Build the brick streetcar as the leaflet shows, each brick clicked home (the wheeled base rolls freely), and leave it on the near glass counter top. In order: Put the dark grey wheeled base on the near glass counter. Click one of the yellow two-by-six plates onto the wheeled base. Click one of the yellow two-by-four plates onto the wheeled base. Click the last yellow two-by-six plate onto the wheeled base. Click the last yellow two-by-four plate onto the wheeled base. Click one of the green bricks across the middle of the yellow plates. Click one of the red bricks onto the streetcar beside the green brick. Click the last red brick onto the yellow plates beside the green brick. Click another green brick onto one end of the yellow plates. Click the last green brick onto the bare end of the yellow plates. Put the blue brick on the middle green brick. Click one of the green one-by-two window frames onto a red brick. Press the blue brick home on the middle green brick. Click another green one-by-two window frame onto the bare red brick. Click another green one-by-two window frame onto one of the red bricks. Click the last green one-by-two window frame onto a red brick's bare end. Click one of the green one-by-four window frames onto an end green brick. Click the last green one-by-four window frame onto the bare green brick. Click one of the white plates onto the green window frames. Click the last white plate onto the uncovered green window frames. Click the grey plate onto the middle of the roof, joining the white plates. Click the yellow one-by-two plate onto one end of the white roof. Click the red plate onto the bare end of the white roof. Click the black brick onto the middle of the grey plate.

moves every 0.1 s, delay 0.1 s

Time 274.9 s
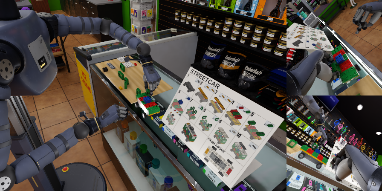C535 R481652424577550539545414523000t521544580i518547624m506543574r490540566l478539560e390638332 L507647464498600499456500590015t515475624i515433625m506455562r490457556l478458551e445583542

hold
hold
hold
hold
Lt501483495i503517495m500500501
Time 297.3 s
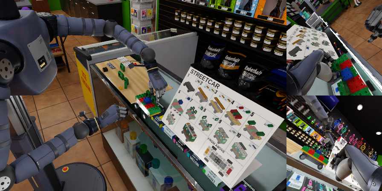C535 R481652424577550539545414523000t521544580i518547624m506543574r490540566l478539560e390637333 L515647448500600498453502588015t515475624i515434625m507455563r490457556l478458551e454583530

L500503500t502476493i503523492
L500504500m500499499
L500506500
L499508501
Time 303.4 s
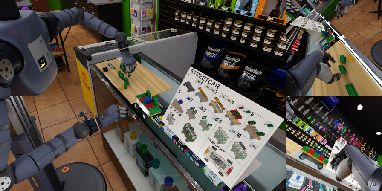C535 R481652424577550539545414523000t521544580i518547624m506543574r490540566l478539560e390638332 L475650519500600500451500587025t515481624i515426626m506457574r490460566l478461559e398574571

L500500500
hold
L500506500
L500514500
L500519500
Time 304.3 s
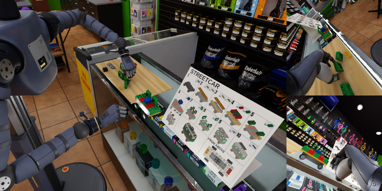C535 R481652424577550539545414523000t521544580i518547624m506543574r490540566l478539560e390638333 L475659519500600500451500587025t515481624i515426626m506457574r490460566l478461559e400577570

L497503498
L497500498
L497499499
L498500499
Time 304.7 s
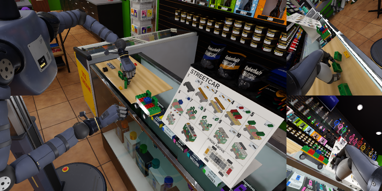C535 R481652424577550539545414523000t521544580i518547624m506543574r490540566l478539560e390638333 L474660518500600500451500587025t515481624i515426626m506457574r490460566l478461559e400577570

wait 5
L500499500
hold
hold
Lt500498500i500503500
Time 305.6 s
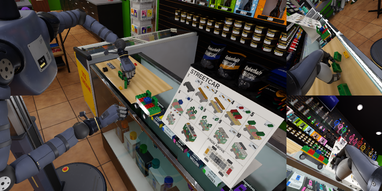C535 R481652424577550539545414523000t521544580i518547624m506543574r490540566l478539560e390638332 L473660518500600500451500587025t515481624i515426626m506457574r490460566l478461559e400577570

Lt500495500i500506500
Li500506500
Lt500496500i500506500
Lt500496500
Lt500499500i500504499
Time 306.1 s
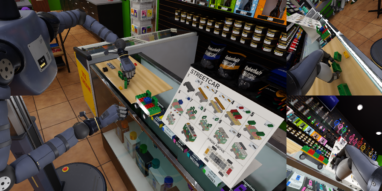C535 R481652424577550539545414523000t521544580i518547624m506543574r490540566l478539560e390638332 L473660518500600500451500587017t515476624i515431626m506457574r490460566l478461559e400577570

Lt501483495i502519494m500500499r500500498l501500499
Lt503470489i505531487m500500497r500500497l501500497
Lt503468488i506531487
Lm500500497r500500497l500500497
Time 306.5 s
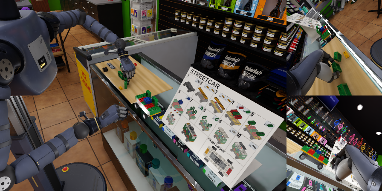C535 R481652424577550539545414523000t521544580i518547624m506543574r490540566l478539560e390638332 L473660518500600500451500587014t515474624i515434625m506457573r490460564l479461558e400577570

Lt503471489m500500497r500500497
Lt502473491i505528489m500500497l500500498
Lt502476492i504525491m500500497r500500497l501499498
L499498499t502479494i504522493m500500497l501499498
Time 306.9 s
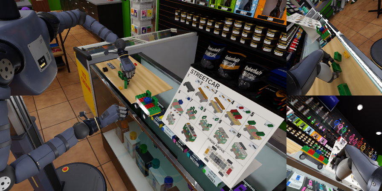C535 R481652424577550539545414523000t521544580i518547624m506543574r490540566l478539560e390638332 L473660518500600500451500587014t515474624i515434625m506456569r490460561l479461555e400577570

L499495499t502482495i502519494m500500497r500499497l500499498
L500488500t502485496i503517495m500500497l500500498
L500482500t501486497i501515496r499499498l500499498
L500477500t501485496i502516495m500499498l500499499
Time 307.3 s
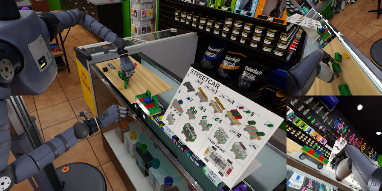C535 R481652424577550539545414523000t521544580i518547624m506543574r490540566l478539560e390638332 L473658518500600500451499587014t515474624i515434625m507456565r491459558l479459552e399576570

L500474500t502481495i503519494r499499499
L500481500m500499499
Lt502479494i503520493r500498499
L500499500i503521493
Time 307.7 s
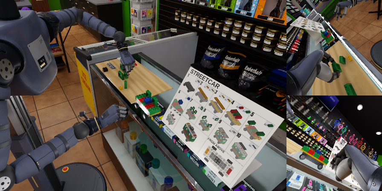C535 R481652424577550539545414523000t521544580i518547624m506543574r490540566l478539560e390638332 L473649518500600501451500587015t515475624i516434625m507455563r490458556l478458551e396574571

L500500500499500500500t502478494
hold
Lt502478493i502522492
Lt502479494i502521493
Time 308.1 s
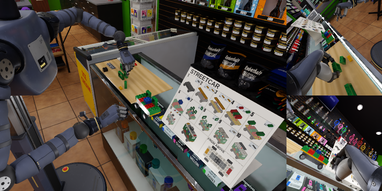C535 R481652424577550539545414523000t521544580i518547624m506543574r490540566l478539560e390638332 L473648518500600500451500587015t515474624i516434625m507455563r490457556l478458551e396574571

L502493496t502482495i502518494
L504483491t502484496i503516496
L507477481t501486496i502515496e510495499
L510476471i502514496
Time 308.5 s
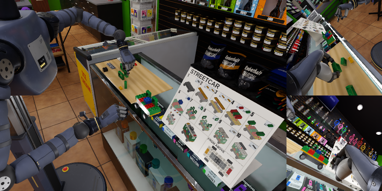C535 R481652424577550539545414523000t521544580i518547624m506543574r490540566l478539560e390638332 L474645516500600500451500587015t516475624i515434625m507455563r490457556l478458551e396574571

L514477462t501487497i502514496
L516479457t501488497i502513496
L517482454500499500500i502513497
L517485452i502512497
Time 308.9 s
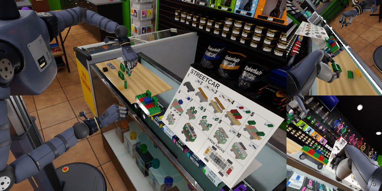C535 R481652424577550539545414523000t521544580i518547624m506543574r490540566l478539560e390637333 L479635502500600500451500587016t516475624i515434625m507455563r490457556l478458551e406573569

L517490451e542501482
L517495450e543499479
L518498450
L518501451t501489498
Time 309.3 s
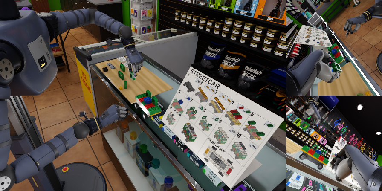C535 R481652424577550539545414523000t521544580i518547624m506543574r490540566l478539560e390638333 L487631481500600500451500587016t516475624i515434625m507455563r490457556l478458551e424574561

L516507455
L513515461
L509522473
L505526487
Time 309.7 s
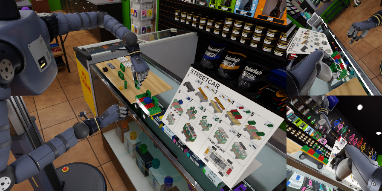C535 R481652424577550539545414523000t521544580i518547624m506543574r490540566l478539560e390638333 L494634461500600500451500587016t516475624i515434625m507455563r490457556l478458551e440576549

L501525496e503510495
L500520500e501505498
L499512501e500504499
L500505500
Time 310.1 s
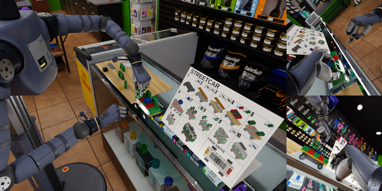C535 R481652424577550539545414523000t521544580i518547624m506543574r490540566l478539560e390638333 L495644458500600500451500587016t516475624i515434625m507455563r490457556l478458551e443580546

hold
hold
L502500500499501501500
L504501500499503502500
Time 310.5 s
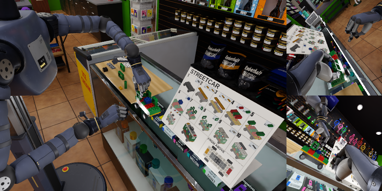C535 R481652424577550539545414523000t521544580i518547624m506543574r490540566l478539560e390638333 L495645458500600500451500587016t516475624i515434625m507455563r490457556l478458551e443581545

L505502499t500488497
L504502499
L502502499
L500502499
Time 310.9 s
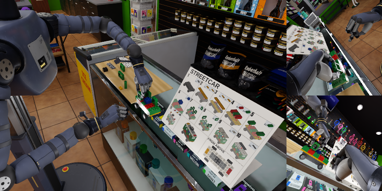C535 R481652424577550539545414523000t521544580i518547624m506543574r490540566l478539560e390638333 L497646457498600499453500588016t515475624i515434625m507455563r490457556l478458551e444582544

L500502500
L500502500
L500502500
hold
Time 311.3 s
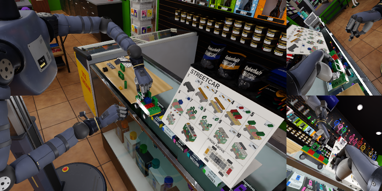C535 R481652424577550539545414523000t521544580i518547624m506543574r490540566l478539560e390638333 L497647457498600499453500588016t515475624i515434625m507455563r490457556l478458551e444582544

hold
hold
Lt502482496i503517495m500500501
Lt502478493i504522492
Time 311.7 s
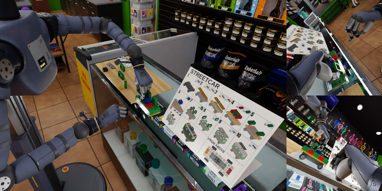C535 R481652424577550539545414523000t521544580i518547624m506543574r490540566l478539560e390638333 L497647457498600499453500588016t515475624i515434625m507455563r490457556l478458551e444582544

L500501500t502477493
L500502500t502477493i503523492
L500504500m500500499
L499506500
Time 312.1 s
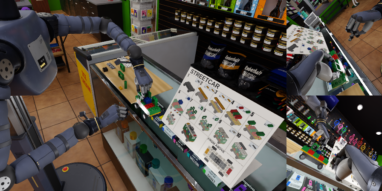C535 R481652424577550539545414523000t521544580i518547624m506543574r490540566l478539560e390638333 L497647457498600499453500588015t515474624i516434625m507455563r490457556l478458551e444583544

L499507501
L500507501
L500507502500500501500
L501507502
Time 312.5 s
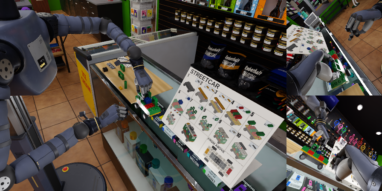C535 R481651424577550539545413523000t521544580i518547624m506543574r490540566l478539560e390638333 L497648457499600499453501588015t515474624i516434625m507455562r490457556l478458551e444583544

hold
hold
L499507501
L497507501
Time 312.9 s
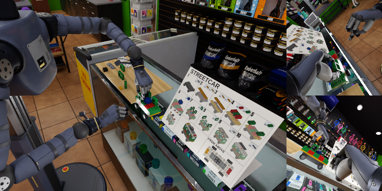C535 R481651424577550539545413523000t521544580i518547624m506543574r490540566l478539560e390638333 L497648457498600498453501588015t516474624i516434625m507455562r490457556l478458551e444583544

L498507501
L499506501
L500505501
L500503501
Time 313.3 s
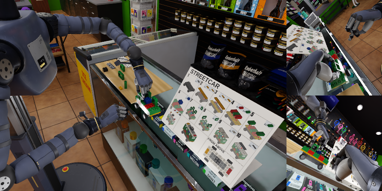C535 R481651424577550539545413523000t521544580i518547624m506543574r490540566l478539560e390638333 L497648457498600498453501588015t515474624i516434625m507455562r490457556l478458551e444583544

L500502500
L500501500
hold
hold
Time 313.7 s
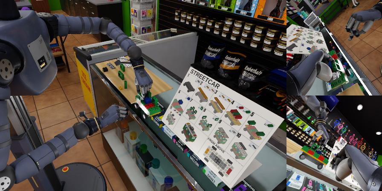C535 R481652424577550539545414523000t521544580i518547624m506543574r490540566l478539560e390638333 L497648457498600499453500588015t515474624i516434625m507455562r490457556l478458551e444583544

hold
L500501500t501488497i501512497
Lt501500500i500501500
Lt500502500i500499500
Lt500502500i500497500
Lt500503500i500496500
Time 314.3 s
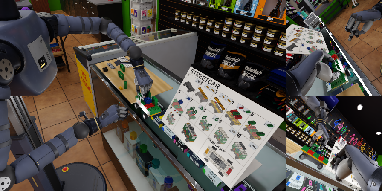C535 R481652424577550539545414523000t521544580i518547624m506543574r490540566l478539560e390638332 L497648457498600499453500588018t515476624i515432626m507455562r490457556l478458551e444583544

Lt500505500i500494500m500501503r500501502l500501502
Lt500503500m500501507r500500504l500501504
Lm500502507r500501504l500501503
Lm500500506r500503504l501501505
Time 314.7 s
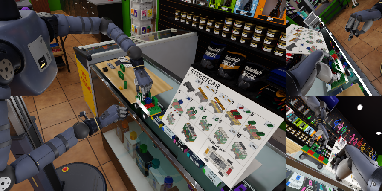C535 R481652424577550539545414523000t521544580i518547624m506543574r490540566l478539560e390638332 L497649457498600499453500588024t515481624i515426626m507456566r490457558l478459553e444583544

Lm500500505r500503504
L500499500r500501505l501501504
L500498500l500500502
L500494500r500500502l500500501
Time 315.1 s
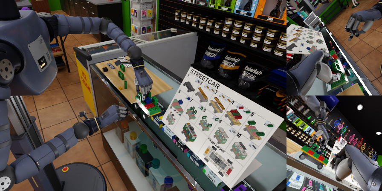C535 R481652424577550539545414523000t521544580i518547624m506543574r490540566l478539560e390638333 L497648457498600499453500588024t515481624i515426626m507457573r490460564l479461558e444583544

L500490500m500500501r500500501
L500485500
L499480500e500487503
L497478504500501500500
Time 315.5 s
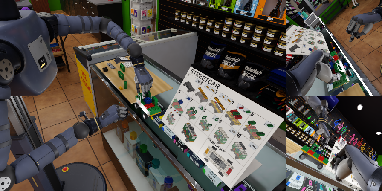C535 R481652424577550539545414523000t521544580i518547624m506543574r490540566l478539560e390638333 L497644457498600499453500588024t515481624i515426626m507457574r490460566l479461559e444582544

L494481513500503500500
L489487524500506500500
L483493534500509500500
L479497542500511500500
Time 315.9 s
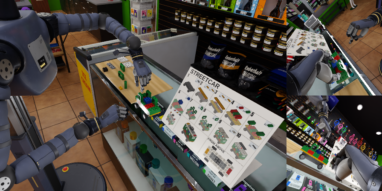C535 R481652424577550539545414523000t521544580i518547624m506543574r490540566l478539560e390638333 L494636462498600499457500590024t515481624i515426626m507457574r490460566l479461559e440577549

L477501547500513500500
L477505548501515500500
L476509548501515500500
L478514545500515500500e470500516
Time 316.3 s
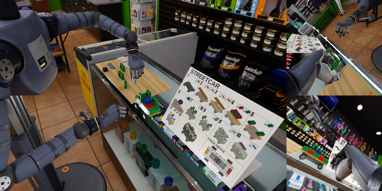C535 R481652424577550539545414523000t521544580i518547624m506543574r490540566l478539560e390638332 L485637482499600500474500597024t515481624i515426626m507457574r490460566l479461559e426578560

L480519542500514500500e475500512
L483520536500511500500e479502509
L486519530500508500500e485501506
L490517522501506500500
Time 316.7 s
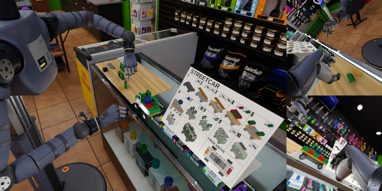C535 R481652424577550539545414523000t521544580i518547624m506543574r490540566l478539560e390638332 L476644500500600499493501600024t515481624i515426626m507457574r490460566l479461559e414578566

L493515515501505500500
L495511509
L498505504500501500500
hold
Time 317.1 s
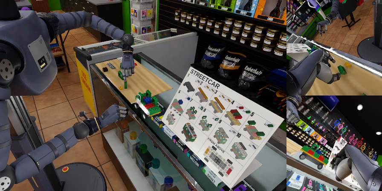C535 R481652424577550539545414523000t521544580i518547624m506543574r490540566l478539560e390638332 L473650507500600500501500600024t515481624i515426626m507457574r490460566l479461559e411579567

hold
L500508499500497500500
L499516499500494500500
L499520500501494500500
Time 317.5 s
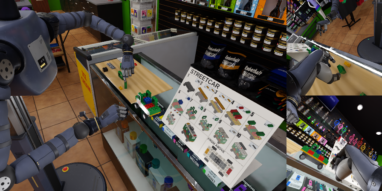C535 R481652424577550539545414523000t521544580i518547624m506543574r490540566l478539560e390638332 L473651507500600500499500600024t515481624i515426626m507457574r490460566l479461559e411579567

L499518501
L499514500500499500500
L500510499
L500506499
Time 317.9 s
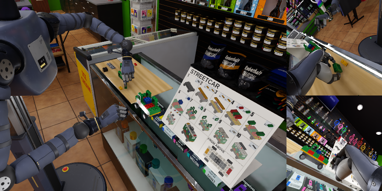C535 R481652424577550539545414523000t521544580i518547624m506543574r490540566l478539560e390638332 L473659507500600500494500600024t515481624i515426626m507457574r490460566l479461559e411581566

hold
hold
hold
Lt500495500i500506500
hold
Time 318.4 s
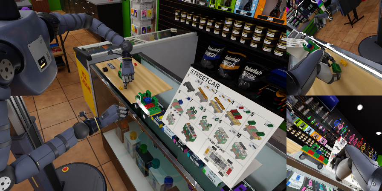C535 R481652424577550539545414523000t521544580i518547624m506543574r490540566l478539560e390638332 L472660507500600500494500600024t515480624i515426626m507457574r490460566l479461559e411582566

Li500506500
Lt500496500i500505500
hold
Lt501493499i501509498m500500499
Lt502478493i503523491m500500497r500500498l500500498
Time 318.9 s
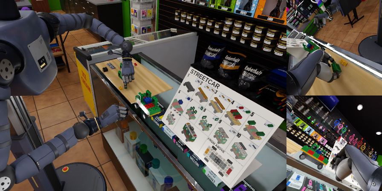C535 R481652424577550539545414523000t521544580i518547624m506543574r490540566l478539560e390638332 L473660507500600500494500600016t515476625i515432626m507457574r490460566l479461559e411582566

Lt503468488i505532486r500500497
Lt503471490i505528489m500500497r500500497l501500497
Lm500500497r500500497
Lm500500497r500500497l501499498
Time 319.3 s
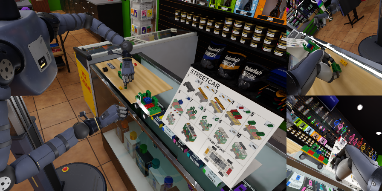C535 R481652424577550539545414523000t521544580i518547624m506543574r490540566l478539560e390638332 L473660507500600500494500600014t515475624i515434625m507457571r490460563l479461557e411582566

Lt501475492i504524491m500500497r500500497l500500498
L500498500t501478494i503521493m500500497r500500497l500500498
L500495500t501481494i503519494m500500497l500500498
L500490500t501483495i503517495m500500497r500499497l500499498
